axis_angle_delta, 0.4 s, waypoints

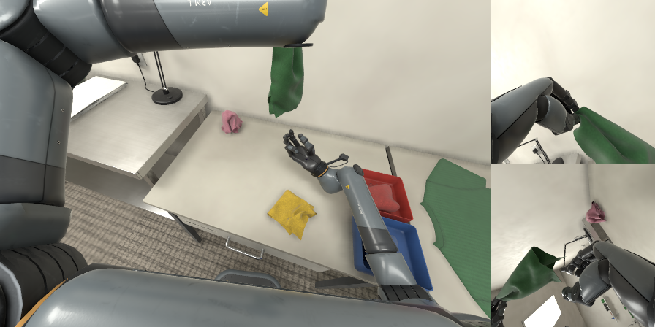R 567 -119 1026, 7 53 84, 67 60 -44, 31, tips 17 23 124, 26 70 124, 6 71 125, -13 40 67. L 632 -33 1330, 58 3 -82, -82 -6 -58, 0, tips 17 -42 122, 24 -57 124, 6 -58 125, -13 -51 121. Base. Head 6 52. Camera 125 8 1419, 61 6 -79, 10 -99 0

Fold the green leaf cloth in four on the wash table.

right position: 0.7 0.8 0.5; rotation: 0.39 0.89 0.23 14.7; thumb: 0.0 0.0 0.0; index: 0.0 0.0 0.0; middle: 0.0 0.0 0.0; ring: 0.0 0.0 0.0
left position: 0.0 -1.4 0.2; rotation: 0.06 0.02 1.00 7.4; thumb: 0.4 -3.0 -1.6; index: -0.2 1.9 -0.9; middle: 0.0 1.2 -0.5; ring: 0.0 0.0 0.0
base: 0.0 0.0 0.0
head: -0.1 0.0
